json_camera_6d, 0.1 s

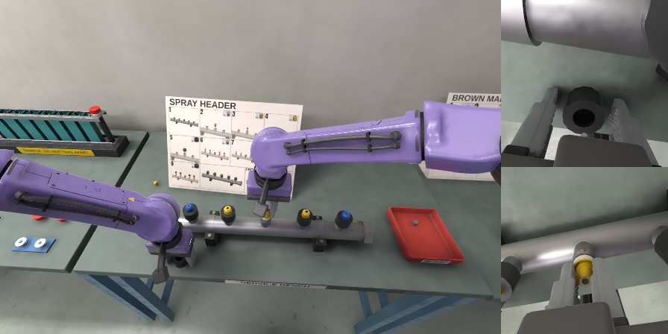R 41 111 582, 0 69 72, 100 6 -5, 18. L -187 244 607, 0 69 72, 100 6 -5, 55. Base. Head 5 46. Camera 622, 0 -69 -72
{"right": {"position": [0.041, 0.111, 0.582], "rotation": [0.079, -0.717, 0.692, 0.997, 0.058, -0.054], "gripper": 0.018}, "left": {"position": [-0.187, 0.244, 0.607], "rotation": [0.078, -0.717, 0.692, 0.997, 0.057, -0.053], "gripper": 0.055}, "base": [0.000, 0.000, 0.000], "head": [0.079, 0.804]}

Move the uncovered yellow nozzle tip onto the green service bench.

{"right": {"position": [0.041, 0.110, 0.581], "rotation": [0.079, -0.718, 0.692, 0.997, 0.058, -0.054], "gripper": 0.000}, "left": {"position": [-0.187, 0.243, 0.608], "rotation": [0.078, -0.718, 0.692, 0.997, 0.057, -0.052], "gripper": 0.056}, "base": [0.000, 0.000, 0.000], "head": [0.079, 0.804]}
